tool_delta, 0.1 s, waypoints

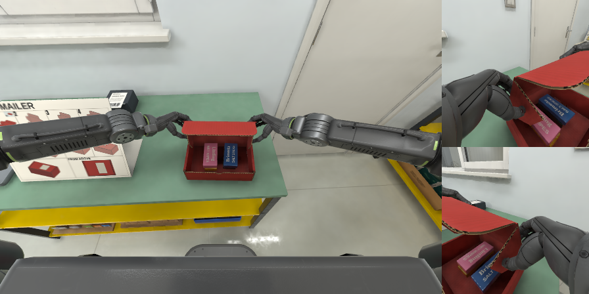R 105 431 368, -64 77 -1, -22 -17 96, 47, tips 12 9 104, 18 69 105, 3 69 105, -11 69 102, -23 71 92. L -113 430 373, 64 77 -4, -26 17 -95, 34, tips 11 -20 104, 18 -66 105, 4 -66 105, -10 -63 103, -23 -65 92. Base. Head 0 54. Camera 1361, 0 81 58, 100 0 0

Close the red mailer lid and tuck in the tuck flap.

R495485513491497492497t500503500i500499500r500500500l500500500 L493516514509497508498t502502500i500503500m500502500r500504500l500504500 B500500500 E500500
